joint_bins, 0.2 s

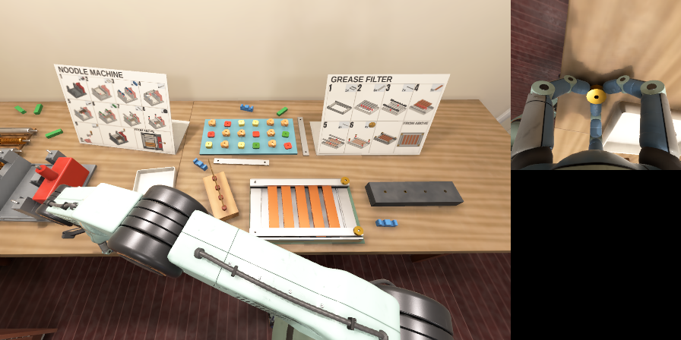R joints -70 69 51 -4 59 83, 228 638 -2, 0 0 -100, 98 -19 0, 24, tips 0 -19 133, 18 10 133, -18 10 133. Torso joints 321. Base. Head 0 57. Camera 38 210 696, 54 0 -84, 0 -100 0

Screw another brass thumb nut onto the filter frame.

128 128 127 128 128 128 28 128 131 126 124 126 125 132 126 125 128 128 128 128 128 128
